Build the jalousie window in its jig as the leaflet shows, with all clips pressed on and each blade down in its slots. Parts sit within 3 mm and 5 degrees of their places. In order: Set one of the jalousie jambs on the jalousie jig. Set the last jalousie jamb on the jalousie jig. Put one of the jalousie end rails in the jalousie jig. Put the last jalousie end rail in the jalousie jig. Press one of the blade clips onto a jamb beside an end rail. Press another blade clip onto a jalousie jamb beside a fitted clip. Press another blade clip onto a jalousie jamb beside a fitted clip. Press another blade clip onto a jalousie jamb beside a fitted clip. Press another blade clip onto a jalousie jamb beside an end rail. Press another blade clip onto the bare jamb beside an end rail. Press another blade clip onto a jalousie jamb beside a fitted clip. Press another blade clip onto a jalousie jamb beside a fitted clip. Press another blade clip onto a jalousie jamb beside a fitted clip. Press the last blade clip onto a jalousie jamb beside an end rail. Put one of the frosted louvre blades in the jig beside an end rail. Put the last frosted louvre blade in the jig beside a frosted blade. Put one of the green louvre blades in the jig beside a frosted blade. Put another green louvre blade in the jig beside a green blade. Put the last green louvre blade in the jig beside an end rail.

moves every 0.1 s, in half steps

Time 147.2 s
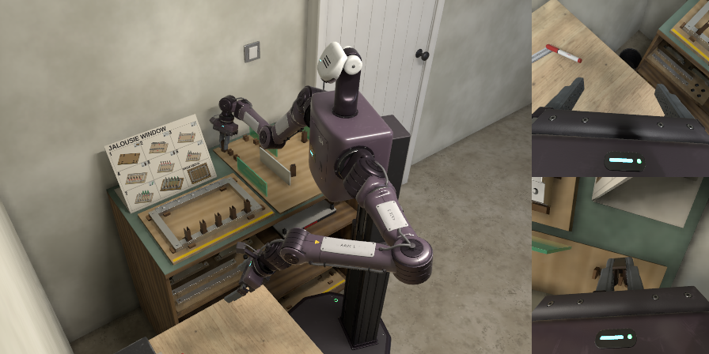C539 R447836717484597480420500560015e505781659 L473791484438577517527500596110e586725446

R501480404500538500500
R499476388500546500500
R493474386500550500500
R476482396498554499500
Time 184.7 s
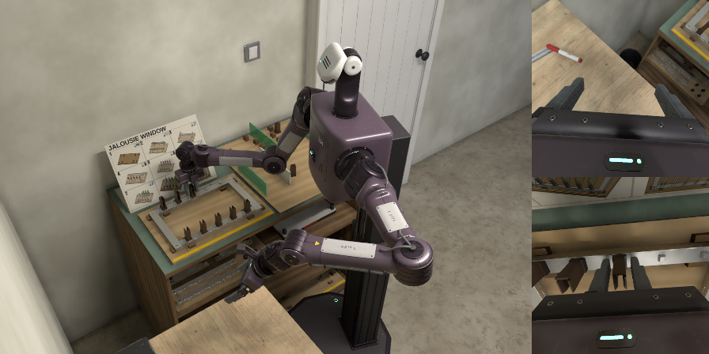C539 R418843648500600500582500557030e507790634 L473792483438577518527500596110e587726446

R501480503
R501456503
R503428503
R505412513501500503500
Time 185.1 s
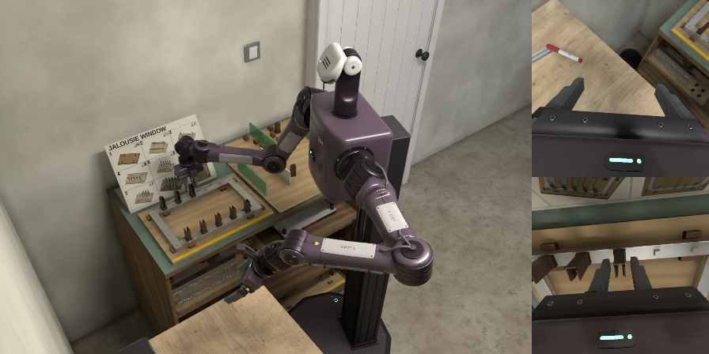C539 R418834649500600500582500557030e507789635 L473792483438577518527500596110e587726446

R516426548504500511500
R529454587508498517500
R538476608511498520500
R541486614512500523500
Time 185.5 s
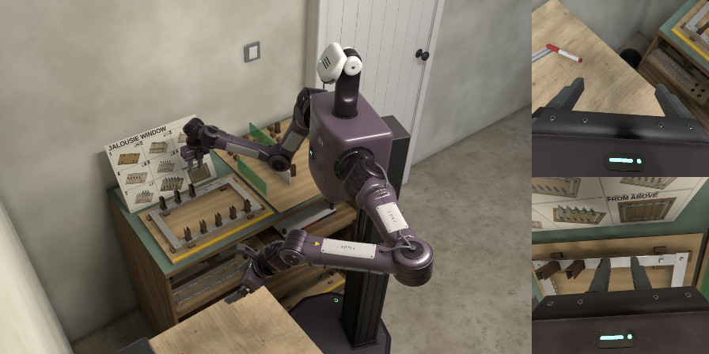C539 R423823665488599506581506558030e514792640 L473792483438577518527500596110e587726446

R544490613515500522500
R547490612518500519500
R549490611518500514500
R555490609516500509500
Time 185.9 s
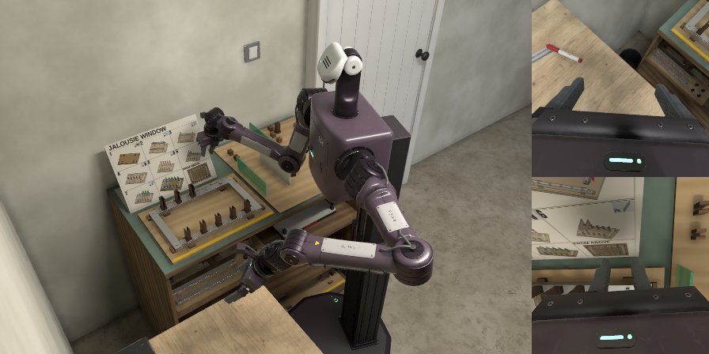C539 R434820690474595518580511559030e525795641 L473792483438577518527500596110e586725446

R559496605514500504500
R563502604513500501500
R566506603511500500500
R568508600512500499500
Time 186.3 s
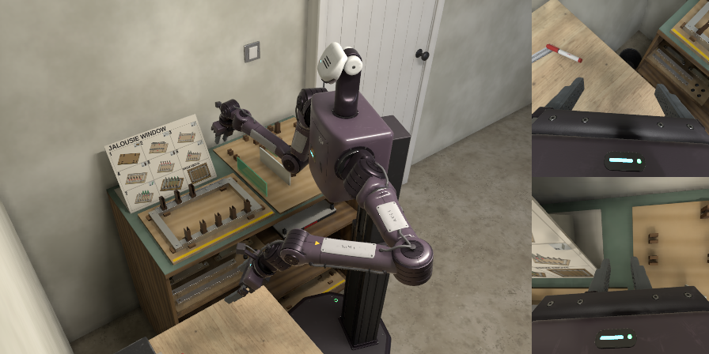C539 R448821713472592526580507560030e528796642 L473792483438577518527500596110e586725446

R570508599512500499500
R573508598510500498500
R576508595510500498500
R578508591508500497500
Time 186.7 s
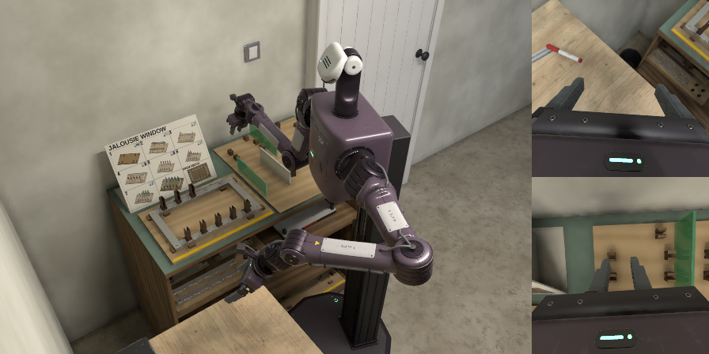C539 R461822732473591532579502561030e528795644 L473792483438577518527500596110e586725446

R581508588504500495500
R584508587501500494500
R586508584497500492500
R587508580491500490500
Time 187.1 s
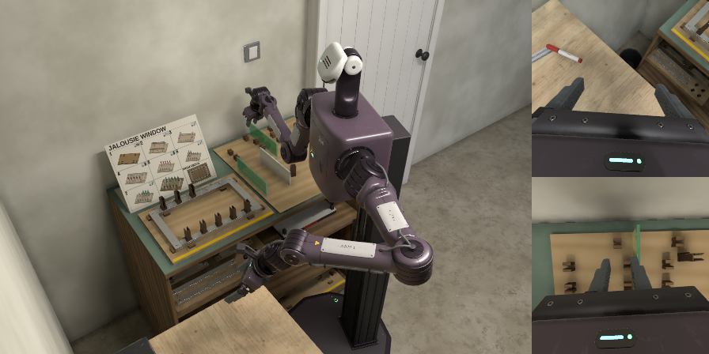C539 R482825754477592533579497561030e526792653 L473792483438577518527500596110e586725446

R591510575489498491500
R593510572488498493500
R588510567489500495500
R580508557491500496500
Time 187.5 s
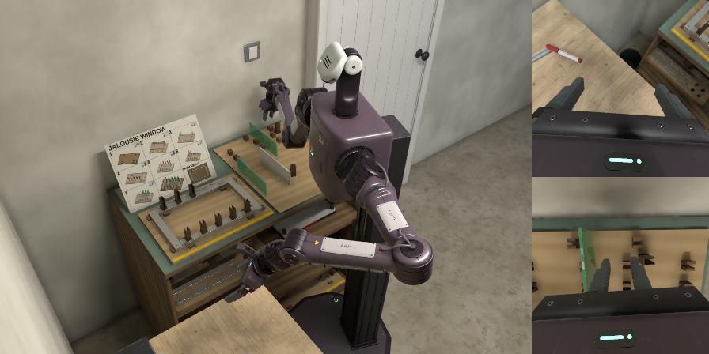C539 R502828770482595524578499562030e528785669 L473791483438577517527500596110e586725446

R559506539493500497500
R540502524495500498500
R519500511
hold
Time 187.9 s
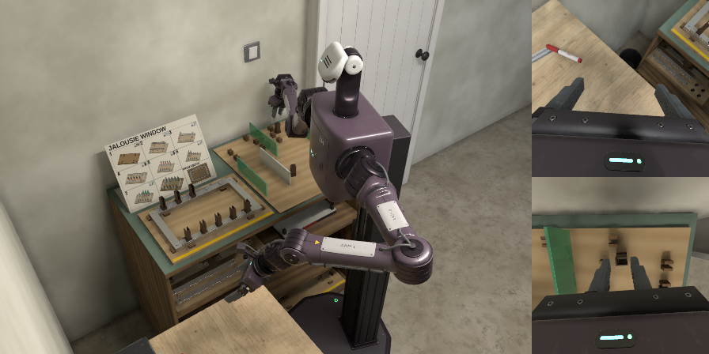C539 R511829776484597519578501563030e530780676 L473791483438577517527500596110e586725446

R503498499
hold
hold
hold
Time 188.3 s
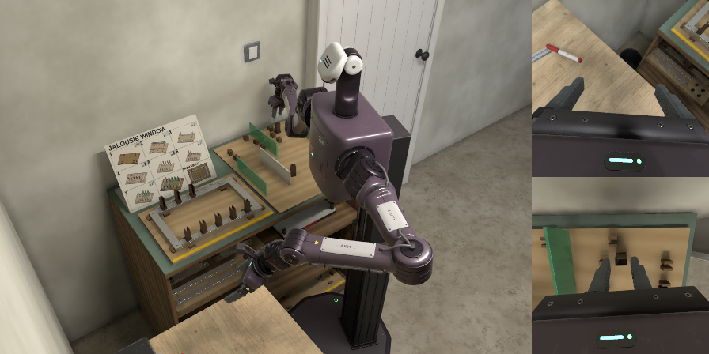C539 R511829776484597520578500563030e531780676 L473792483438577517527500596110e586725446

R503498497
R504498495
R503498497
hold
hold
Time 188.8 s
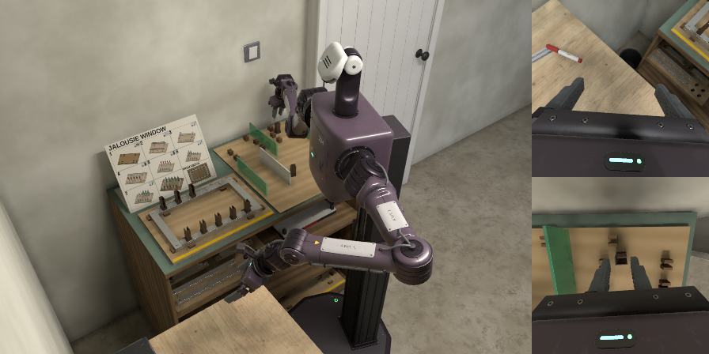C539 R511829776484597520578500563030e531780676 L473792483438577517527500596110e586725446

R503528497
R504556495
R504558495
R503544499
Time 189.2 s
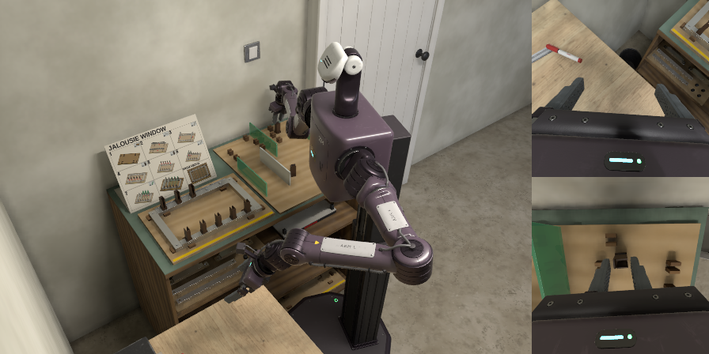C539 R511837776484597520578500563030e532781676 L473792483438577517527500596110e586725446

R503534499
R503524499
R503512499
hold
